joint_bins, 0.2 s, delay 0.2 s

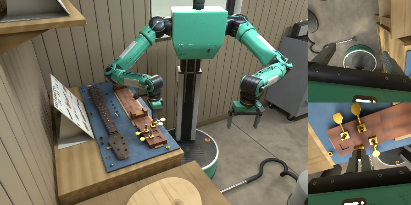R joints 39 44 -45 106 57 -102 118, 546 -274 133, 0 -1 -100, -96 -28 0, 8. L joints 68 21 -66 73 66 -98 45, 702 131 197, 0 0 -100, 0 -100 0, 110. Torso joints 790. Base. Camera 1524 -257 833, -85 -1 -52, 0 100 -2

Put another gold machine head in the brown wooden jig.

126 126 126 124 125 132 127 0 128 128 128 128 128 128 128 255 128 128 128 128
